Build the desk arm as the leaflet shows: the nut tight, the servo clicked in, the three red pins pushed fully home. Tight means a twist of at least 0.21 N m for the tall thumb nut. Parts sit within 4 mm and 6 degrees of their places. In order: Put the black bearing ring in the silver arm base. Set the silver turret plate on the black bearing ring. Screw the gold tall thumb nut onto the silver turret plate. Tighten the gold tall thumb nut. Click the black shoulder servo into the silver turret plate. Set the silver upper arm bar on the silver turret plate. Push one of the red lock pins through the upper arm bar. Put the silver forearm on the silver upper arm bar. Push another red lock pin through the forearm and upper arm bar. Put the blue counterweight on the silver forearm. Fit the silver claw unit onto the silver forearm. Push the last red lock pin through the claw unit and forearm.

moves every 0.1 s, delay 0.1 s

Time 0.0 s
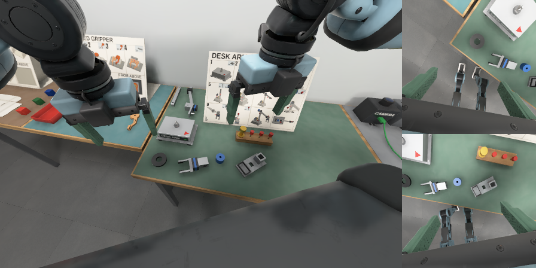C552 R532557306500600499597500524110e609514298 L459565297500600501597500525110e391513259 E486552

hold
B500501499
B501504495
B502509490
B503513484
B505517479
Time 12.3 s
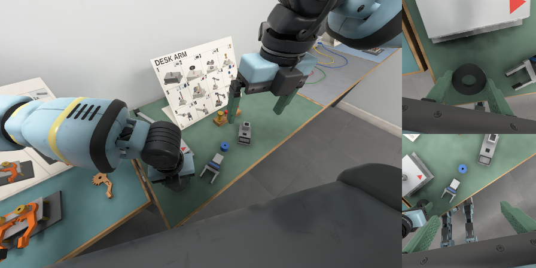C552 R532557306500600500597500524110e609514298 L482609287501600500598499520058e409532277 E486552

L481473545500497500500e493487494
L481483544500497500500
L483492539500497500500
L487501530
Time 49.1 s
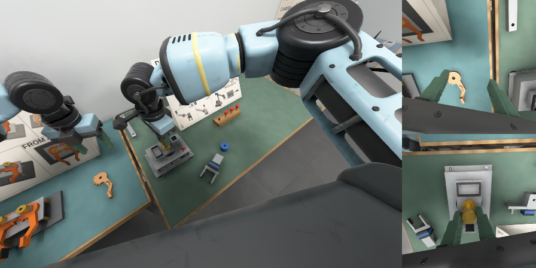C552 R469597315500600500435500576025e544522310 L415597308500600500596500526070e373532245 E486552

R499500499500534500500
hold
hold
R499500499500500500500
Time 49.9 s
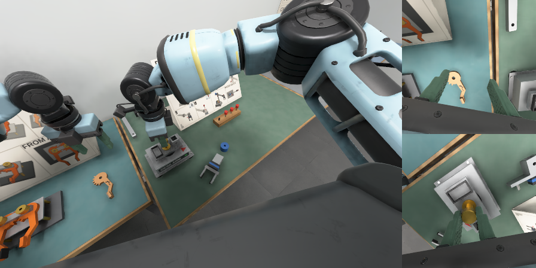C552 R469597316501600500472500596025e543520309 L416597308500600500596500526070e373532245 E486552

R500500499500474500500
R501500500500454500500
R501500500500445500500
R500500500500442500500
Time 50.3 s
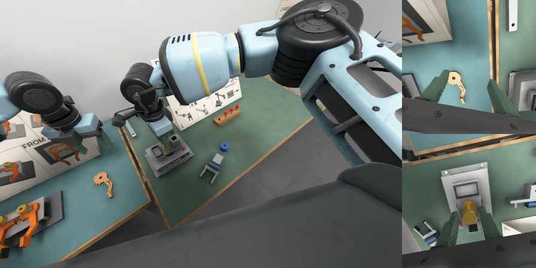C552 R469597315500600500439500579036e544522310 L416597308500600500596500526070e373532245 E486552

R500501500500442500500
R500500501500442500500e502506502
R500500501500441500500
R500500501500441500500
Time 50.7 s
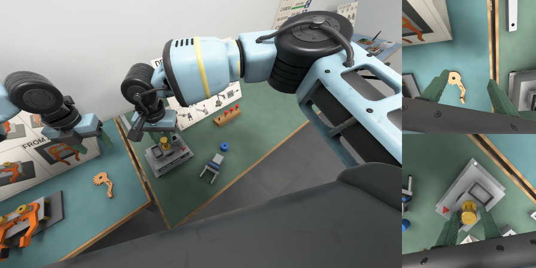C552 R469597315501600501400501492036e545526311 L416598308500600500596500526070e373532245 E486552

R501500500499441500500
R501500500499441500500
R500500501500442500500
R500500500500442500500e501504501
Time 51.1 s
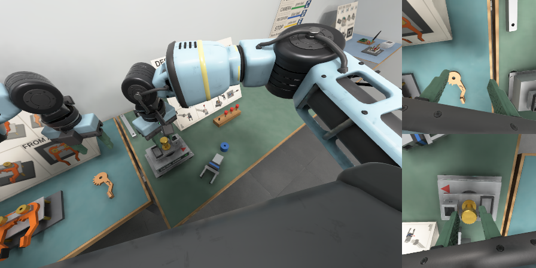C552 R470597315501600500444500417036e546530312 L415598308500600500596500526070e373532245 E486552

R500500501500442500500
R500500501500441500500
R500499500500441500500
R500500500500442500500e499502500
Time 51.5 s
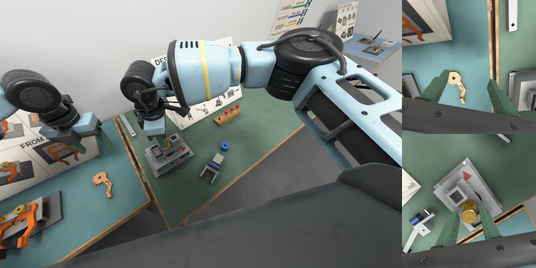C552 R470596315501600501529500404036e547531312 L416596308500600500596500526070e373532245 E486552

R500501500499442500500
R499501500499441500500
R500501500500441500500
R499499500500441500500
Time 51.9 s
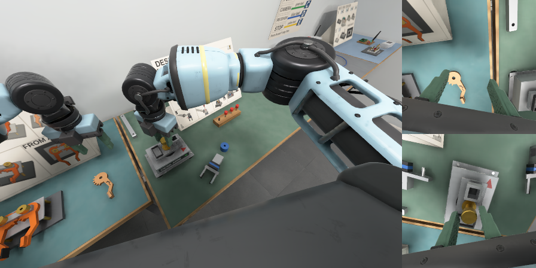C552 R469598316501600500588500452036e547534313 L415598308500600500596500526070e373532245 E486552

R500500500500441500500
R500500500500441500500
R500500500500442500500
R500500500500442499500
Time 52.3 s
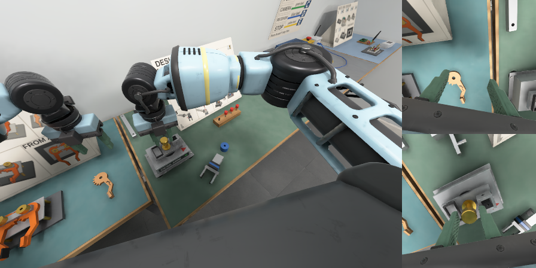C552 R469597315500600501587500549036e547536313 L416598308500600500596500526070e373532245 E486552

R500500500500441499500e500501500
R499500500500445500500
R500500500500466500500
hold
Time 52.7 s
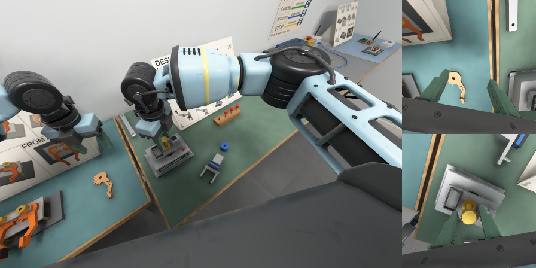C552 R469597315500600501524499597036e547537313 L416597308500600500596500526070e373532245 E486552

hold
R500500500500500500500
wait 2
R500500500500502500464
R500500500500507500500
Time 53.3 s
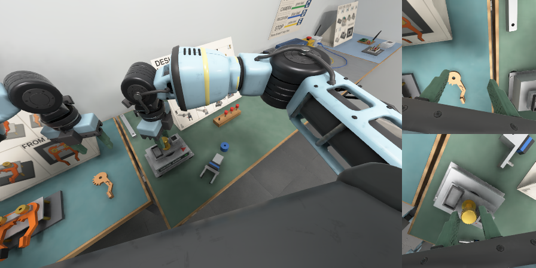C552 R469597315500600501520499598035e547537313 L416597308500600500596500526070e373532245 E486552

R500500500500525500500
R500500500500545500500e498494499
R500500500500555500500
R500500500500558500500
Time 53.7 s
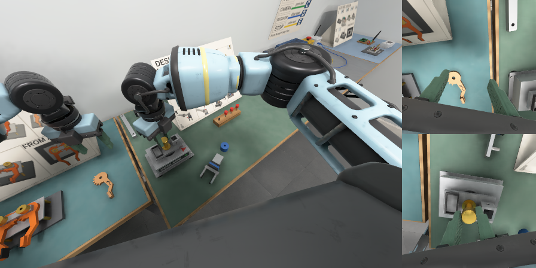C552 R469598315501600500563499578025e547537313 L415598309500600500596500526070e373532245 E486552

R500500500500559500500
R500500500500558500500
R500500500501558500500
R500500500501559500500e501495500
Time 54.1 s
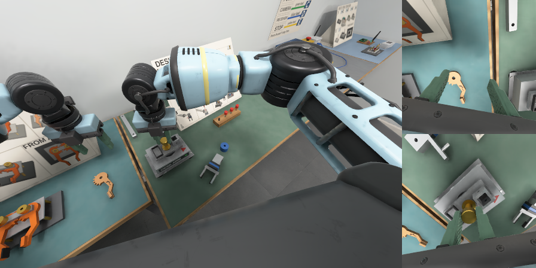C552 R469598316501600500600499501025e547536313 L415598309500600500596500526070e373532245 E486552

R500500500500559500500
R500500500500559500500
R500500500501559500500e500494499
R500500500501558500500
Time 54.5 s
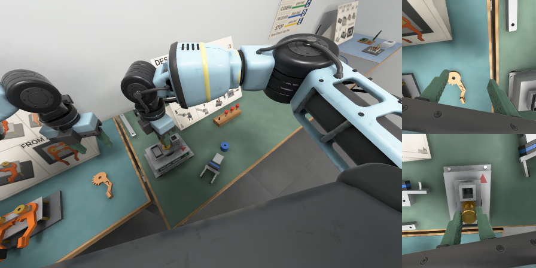C552 R470596315501600500563500422025e547533313 L416597308500600500596500526070e373532245 E486552

R500500500501558500500
R500500500501559500500e499493499
R500500500501559500500
R500500499501559500500
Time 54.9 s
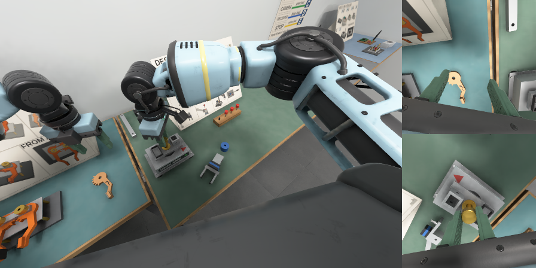C552 R470597315500600500490500400025e547531312 L416597308500600500596500526070e373532245 E486552

R500500499501559500500e498491498
R500500499501558500500
R499500499500558499500
R499500499500559499500
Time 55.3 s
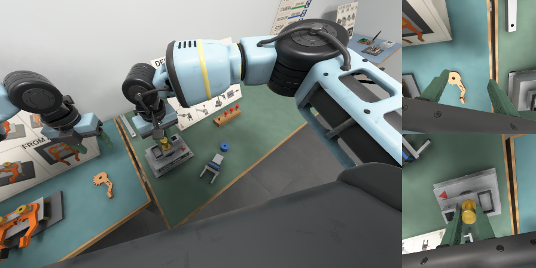C552 R470597315500600500411500454025e546528312 L416597308500600500596500526070e373532245 E486552

R499500499500559500500e497492498
R499500499500558500500
R499501499500558500500
R499501499500559499500e497489496
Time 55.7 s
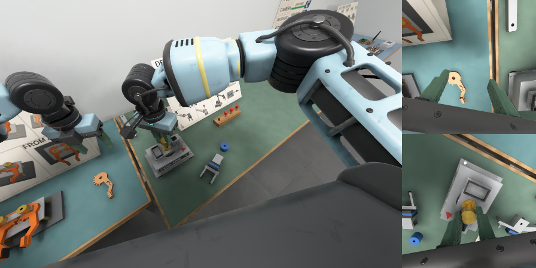C552 R469598315500600500409500540025e545526311 L415598309500600500596500526070e373532245 E486552

R499501499500559499500
R499501499500555499500
R499501499500534500500
R499501499500512500500
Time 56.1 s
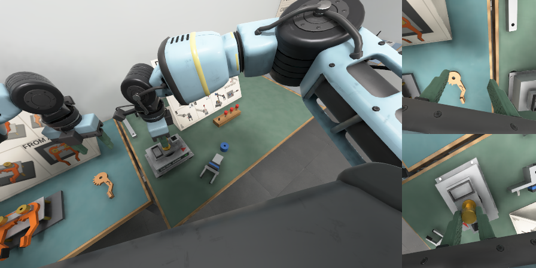C552 R469598316501600500467500594025e544521310 L415598308500600500596500526070e373532245 E486552

hold
hold
R500500500500500500500
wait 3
R499500499500498500511
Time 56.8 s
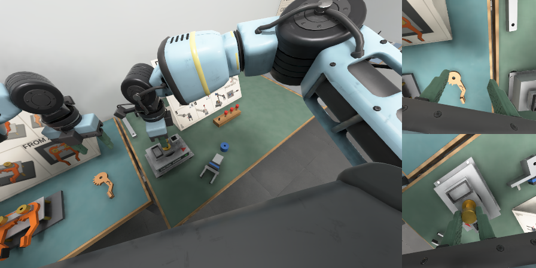C552 R469598316501600500472500596025e544521310 L416598308500600500596500526070e373532245 E486552

R499500499500493500500
R500500499500476500500
R500500500500457500500
R501500500500448500500
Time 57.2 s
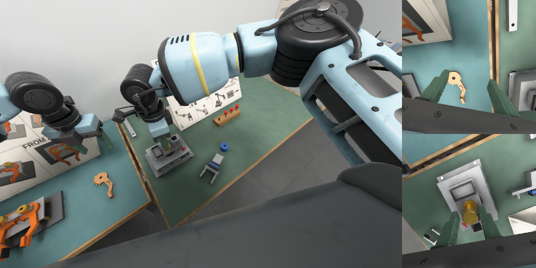C552 R469598315501600500456500590036e544522310 L416598309500600500596500526070e374532245 E486552

R501500500500446500500
R500500500500445500500
R500501500499444500500
R500501501499445500500
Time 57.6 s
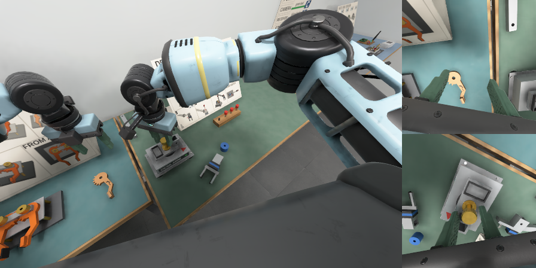C552 R469598315501600501402501520036e545526311 L415598309500600500596500526070e373532245 E486552

R500500501500445500500
R501500500500445500500e503503501
R501500500500445500500
R500500501500444500500
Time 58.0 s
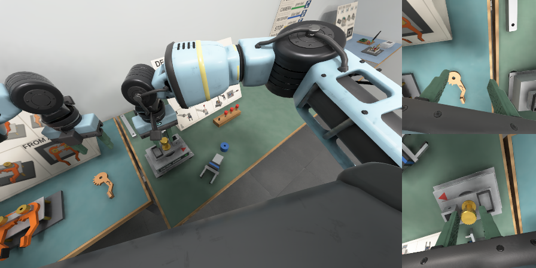C552 R470598315501600500420501440036e546529312 L416598308500600500596500526070e373532245 E486552

R500500501499444500500
R500500501499445500500
R500500501500445500500
R500500500500445500500
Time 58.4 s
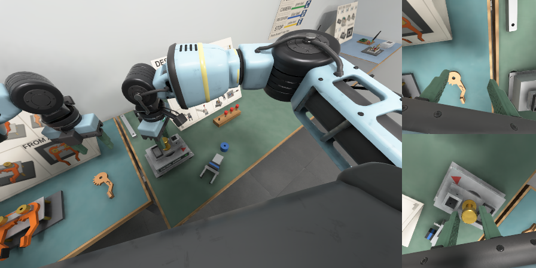C552 R470598316501600500491500400036e546532313 L415598308500600500596500526070e373532245 E486552

R500500500500445500500e500501500
R500500500500444500500
R500500500499444500500
R500501500499445500500
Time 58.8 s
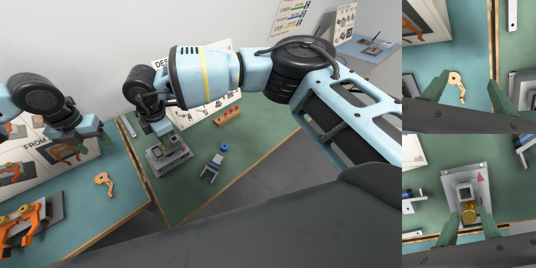C552 R469599316501600501569500427036e546534313 L415599309500600500596500526070e373532245 E486552

R499500500500445500500
R499500500500445500500
R500500500500448500500
R500500500500468500500
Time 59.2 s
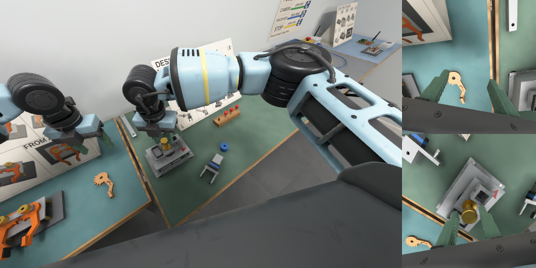C552 R469599316500600501600500502036e547536313 L415598309500600500596500526070e373532245 E486552

R500500500500489500500
hold
hold
R500500500500502500464
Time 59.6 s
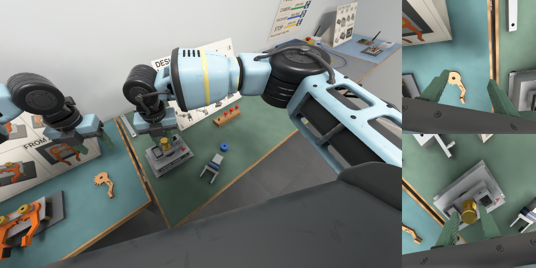C552 R469599316500600501598500521036e547537313 L415598309500600500596500526070e374532245 E486552

R500500500500507500500
R500500500500522500500
R500500500500538500500e500496500
R500500500500547500500
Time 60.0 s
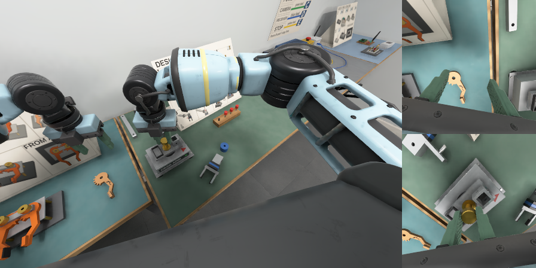C552 R469598316500600501600500498025e547537313 L415598309500600500596500526070e373532245 E486552

R500500500500549500500
R500500500500550500500
R500500500500550500500e499494499
R500500500500550500500
